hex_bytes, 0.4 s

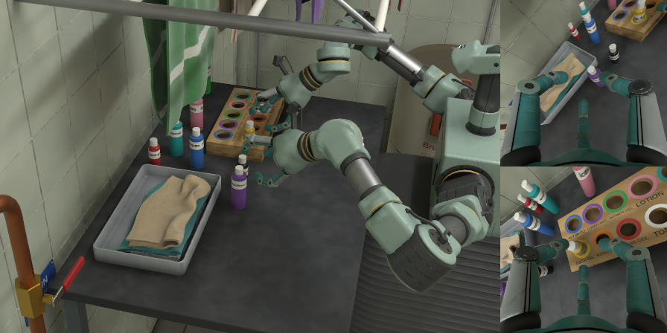R 59 924 1548, -69 72 10, 69 61 38, 51, tips 0 -34 147, 29 17 146, -29 17 147. L 42 856 1248, -63 57 53, 64 0 77, 54, tips 0 35 147, 30 -17 146, -30 -18 147. Base. Camera 1027, 2 57 82, 100 -3 0

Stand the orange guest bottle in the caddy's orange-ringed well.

A798DB8748CE933869A268008008008008008008008008008008008008008008009E6800800800800800800800800800800800800
